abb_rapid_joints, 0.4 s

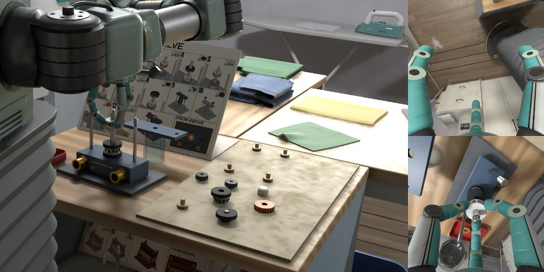R joints 96 31 -101 97 -116 97 58, 517 -140 1000, 0 0 -100, -92 38 0, 29, tips 0 -22 146, 20 12 146, -20 12 146. L joints 112 59 -83 125 -113 131 -68, 360 276 1176, 0 0 -100, 0 -100 0, 142, tips 0 82 147, 71 -41 147, -71 -41 147. Torso joints 425. Base. Camera -762 -519 1429, 94 12 -33, 15 -99 7
T_ROB_R: MoveAbsJ [96.1,30.7,-101.4,96.6,-115.6,97.3,57.9], vmax, fine, tool0;
T_ROB_R: g_MoveTo 29.5;
T_ROB_R: Set_thumb [0.0,-21.6,146.1];
T_ROB_R: Set_index [20.0,11.7,146.4];
T_ROB_R: Set_middle [-20.0,12.2,146.2];
T_ROB_L: MoveAbsJ [112.5,59.2,-83.4,124.9,-112.9,130.9,-68.2], vmax, fine, tool0;
T_ROB_L: g_MoveTo 142.1;
T_ROB_L: Set_thumb [0.0,82.0,146.6];
T_ROB_L: Set_index [71.1,-41.0,146.5];
T_ROB_L: Set_middle [-71.1,-41.0,146.5];
Set_torso [425.3];
Set_base [0.0,0.0,0.0];

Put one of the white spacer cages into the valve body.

T_ROB_R: MoveAbsJ [94.9,30.8,-101.6,96.7,-116.3,96.4,58.5], vmax, fine, tool0;
T_ROB_R: g_MoveTo 14.5;
T_ROB_R: Set_thumb [0.0,-13.2,142.6];
T_ROB_R: Set_index [5.1,5.6,139.4];
T_ROB_R: Set_middle [-5.2,5.2,139.3];
Set_base [0.0,0.2,0.0];
